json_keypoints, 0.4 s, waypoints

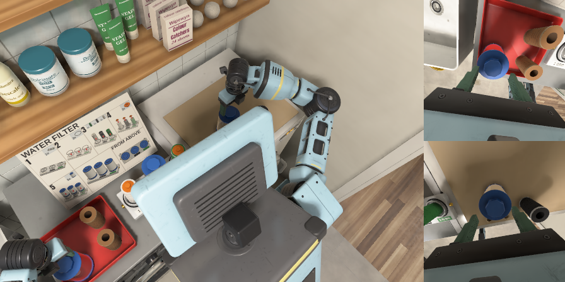R 483 -368 201, 0 0 -100, 0 -100 0, 74. L 407 410 201, 0 0 -100, 0 -100 0, 66. Base. Camera 85 157 1164, 31 -34 -89, -66 -75 6
{"right": {"points": [483.4, -368.2, 320.9, 483.5, -321.0, 201.0, 483.4, -414.9, 200.8]}, "left": {"points": [407.7, 410.3, 321.0, 407.3, 366.8, 201.1, 407.5, 452.8, 200.8]}, "base": [0.0, 0.0, 0.000]}

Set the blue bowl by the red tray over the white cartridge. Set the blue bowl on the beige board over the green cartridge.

{"right": {"points": [482.7, -370.2, 281.7, 482.8, -323.0, 161.8, 482.6, -417.0, 161.6]}, "left": {"points": [403.6, 412.4, 278.6, 403.1, 369.6, 158.5, 403.3, 455.5, 158.6]}}
